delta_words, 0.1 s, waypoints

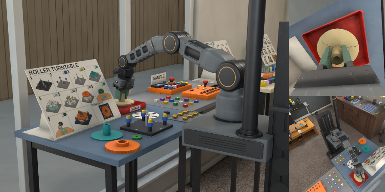R -116 430 1949, -19 96 20, 73 0 68, 29. Base. Camera 496, 0 22 98, 100 0 0

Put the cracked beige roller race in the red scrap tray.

R down 26 tipaway 0 close 29 B500500500
